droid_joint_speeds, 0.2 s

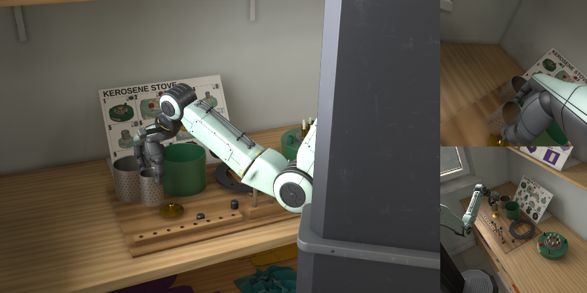R joints -72 17 103 -12 -84 17, 281 558 134, 0 1 -100, 60 80 1, 34, tips 20 19 148, 20 92 150, 8 53 80, -14 49 71. Torso joints 730. Base. Camera -787 89 721, 88 23 -41, 24 -97 -2

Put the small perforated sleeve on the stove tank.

[0.26, -0.14, 0.60, 0.02, -0.46, -0.08, 0.83, 0.000, 0.000, 0.000, 0.000, 0.000, 0.000, 0.000, 0.000, -0.017, 0.000, 0.004, -0.012, 0.000, 0.000, 0.000, 0.00]
